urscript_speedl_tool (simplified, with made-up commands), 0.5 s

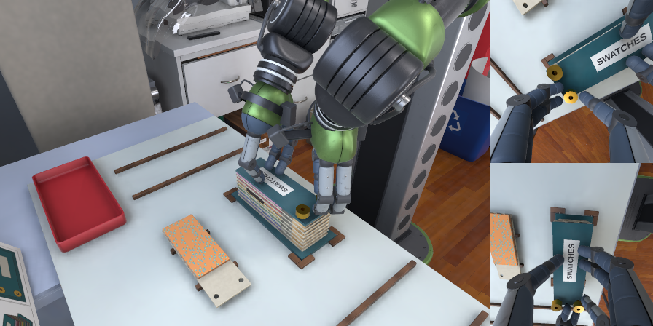R 27 351 451, 0 100 0, 69 0 73, 20, tips 0 -20 146, 12 18 147, -12 18 147. L 106 350 381, 0 100 1, -3 -1 100, 24, tips 0 21 146, 12 -20 146, -12 -20 147. Base. Camera 446, -2 60 80, 100 3 0

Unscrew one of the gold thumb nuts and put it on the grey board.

right: speedl(in_tool([0.000, 0.000, 0.000, 0.00, 0.00, 0.00]), a=5)
right: rq_move(213)
right: set_thumb([0.000, 0.002, -0.001])
right: set_index([0.000, 0.000, 0.000])
right: set_middle([0.000, 0.002, -0.002])
left: speedl(in_tool([0.000, 0.000, 0.000, 0.00, 0.00, 0.00]), a=5)
left: rq_move(229)
left: set_thumb([0.000, -0.012, 0.000])
left: set_index([0.000, 0.009, 0.000])
left: set_middle([0.000, 0.011, 0.000])
set_base([0.000, 0.000, 0.000])
